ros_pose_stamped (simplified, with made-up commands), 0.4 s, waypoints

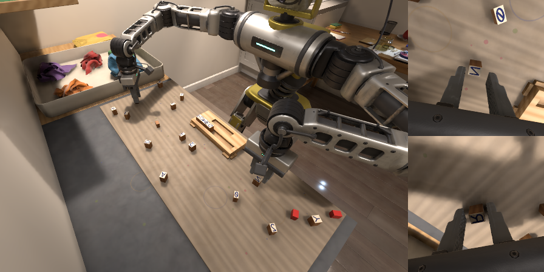R 446 -353 37, 0 -1 -100, 56 83 -1, 31. L 340 234 65, 0 -1 -100, 10 -99 1, 31. Base. Camera 640 348 513, -43 -53 -73, -78 62 2
right_pose: {position: {x: 0.4460, y: -0.3526, z: 0.0368}, orientation: {x: -0.291, y: -0.957, z: 0.003, w: 0.000}}
right_gripper: {position: 0.0309}
left_pose: {position: {x: 0.3401, y: 0.2341, z: 0.0655}, orientation: {x: 0.999, y: 0.050, z: -0.001, w: 0.003}}
left_gripper: {position: 0.0309}
base: {forward: 0.0000, left: 0.0000, turn_left: 0.000}

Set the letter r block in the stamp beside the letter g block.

right_pose: {position: {x: 0.4460, y: -0.3526, z: 0.0351}, orientation: {x: -0.291, y: -0.957, z: 0.003, w: 0.000}}
right_gripper: {position: 0.0000}
base: {forward: -0.0001, left: -0.0001, turn_left: 0.000}
